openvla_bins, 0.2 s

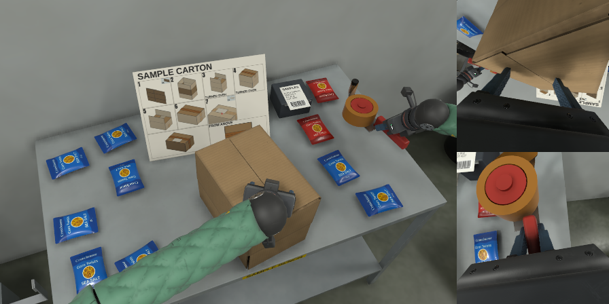R 508 -86 1337, -30 9 95, 88 -36 31, 22. L 106 96 1010, 16 -13 98, -97 -21 13, 88. Base. Camera 1110, 2 -60 -80

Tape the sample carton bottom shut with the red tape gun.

112 115 110 114 132 137 0 128 128 128 128 128 128 203 128 128 128
